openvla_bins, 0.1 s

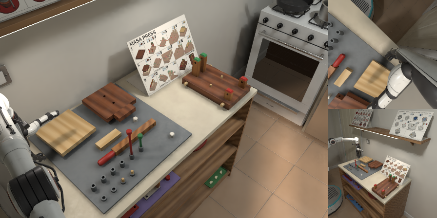R -466 110 1225, 51 -4 86, -37 89 26, 136, tips 23 -36 164, 30 168 162, 5 169 164, -18 185 144, -40 164 133. Base. Camera 1070, 1 -71 -71

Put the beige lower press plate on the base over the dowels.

129 129 128 128 128 128 255 128 125 125 128 129 126 128 130 126 128 128 128 127 130 126 128 128 128
